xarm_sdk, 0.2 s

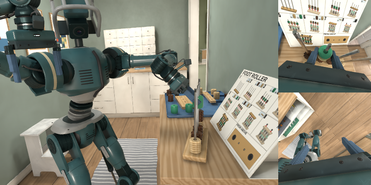R 259 -326 345, 0 0 -100, 0 -100 0, 110. L 572 118 179, 71 18 -68, 24 -97 0, 41. Base. Camera 807 -593 408, -57 78 -25, 81 58 -7
right.set_servo_cartesian([259.2, -325.8, 345.3, -180.0, 0.0, 0.0])
right.set_gripper_position(850)
left.set_servo_cartesian([571.6, 117.7, 179.5, 179.9, -46.8, 14.2])
left.set_gripper_position(314)
base.move(0.0, 0.0, 0.0)

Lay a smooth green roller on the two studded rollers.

right.set_servo_cartesian([259.2, -325.9, 345.5, -180.0, 0.0, 0.0])
left.set_servo_cartesian([572.0, 118.7, 155.3, 179.8, -46.8, 14.2])
left.set_gripper_position(237)
base.move(0.0, -0.1, 0.0)
